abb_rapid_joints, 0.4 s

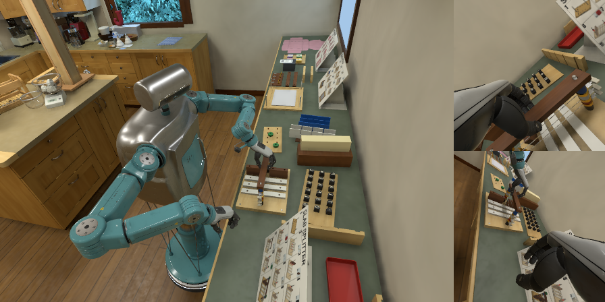R joints 63 95 -59 132 96 -50 -9, 358 -310 1074, 0 0 -100, 71 70 0, 33, tips 15 23 124, 22 70 125, 4 71 125. L joints 76 34 -81 125 37 -94 85, 447 88 1025, 3 -2 -100, -100 1 -3, 24, tips 15 -26 125, 21 -65 125, 4 -65 125. Torso joints 370. Base. Camera 582 -832 1893, -25 73 -63, 96 25 -9
T_ROB_R: MoveAbsJ [62.6,94.6,-59.4,132.1,96.1,-50.4,-8.6], vmax, fine, tool0;
T_ROB_R: g_MoveTo 32.8;
T_ROB_R: Set_thumb [14.9,22.8,124.3];
T_ROB_R: Set_index [21.5,70.4,125.1];
T_ROB_R: Set_middle [4.1,70.8,125.1];
T_ROB_L: MoveAbsJ [75.6,33.9,-80.7,124.8,37.4,-93.7,84.6], vmax, fine, tool0;
T_ROB_L: g_MoveTo 23.7;
T_ROB_L: Set_thumb [14.8,-25.9,124.7];
T_ROB_L: Set_index [20.5,-64.6,125.1];
T_ROB_L: Set_middle [4.2,-64.7,124.5];
Set_torso [369.7];
Set_base [0.0,0.0,0.0];

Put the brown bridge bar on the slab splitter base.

T_ROB_R: MoveAbsJ [62.6,94.5,-59.4,132.0,96.0,-50.4,-8.6], vmax, fine, tool0;
T_ROB_R: g_MoveTo 32.5;
T_ROB_R: Set_thumb [14.7,23.0,123.9];
T_ROB_R: Set_index [21.6,69.6,125.6];
T_ROB_R: Set_middle [3.9,70.7,124.7];
T_ROB_L: MoveAbsJ [74.5,34.2,-81.1,124.1,36.5,-92.4,84.5], vmax, fine, tool0;
T_ROB_L: g_MoveTo 8.9;
T_ROB_L: Set_thumb [17.8,-53.9,114.7];
T_ROB_L: Set_index [20.3,-48.5,119.2];
T_ROB_L: Set_middle [4.6,-53.4,119.6];
